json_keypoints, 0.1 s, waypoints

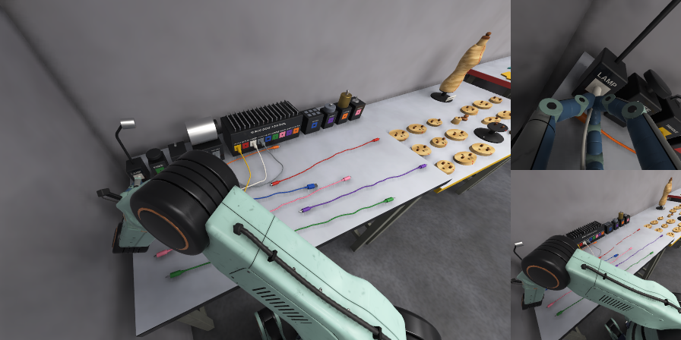R 593 403 51, 96 5 -26, 9 -99 14, 0, tips 0 -9 145, 1 1 143, -13 4 147. Base. Camera 51 181 593, 62 -24 -74, -37 -93 0
{"arm": {"points": [477.0, 396.2, 82.2, 591.8, 412.4, 49.9, 593.6, 392.7, 52.6], "thumb": [0.0, -8.5, 145.2], "index": [0.9, 1.1, 143.4], "middle": [-12.9, 4.4, 147.4]}, "base": [0.0, 0.0, 0.000]}

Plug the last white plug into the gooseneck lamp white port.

{"arm": {"points": [484.7, 395.5, 78.8, 599.4, 413.0, 46.8, 601.4, 393.3, 49.4], "thumb": [0.0, -0.7, 142.4], "index": [10.2, 9.1, 150.3], "middle": [3.3, -1.7, 140.5]}, "base": [-0.5, -0.3, 0.000]}
